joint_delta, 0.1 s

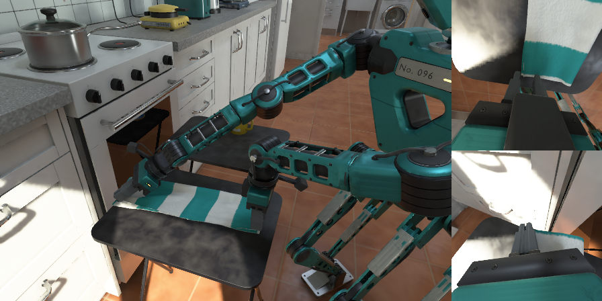R joints 68 11 -119 10 81 -12 -137, 755 -337 608, 79 -18 -59, -21 -98 1, 2. L joints 77 -3 -101 67 81 -75 28, 449 -78 619, 1 0 -100, -70 -71 0, 28. Torso joints 9. Camera 756 357 1160, -37 -76 -53, -90 43 1

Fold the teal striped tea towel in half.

R500500500500499500501498 L500500500500500500500501
